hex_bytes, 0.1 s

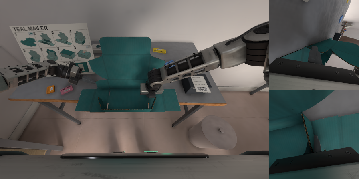R 84 505 301, -1 98 21, 100 0 2, 2. L -253 468 374, 82 57 2, 57 -82 0, 0. Base. Head 0 56. Camera 522, 0 83 56, 100 0 0

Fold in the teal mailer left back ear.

800800800800800800FFC801837864800800800FEA800800800800800
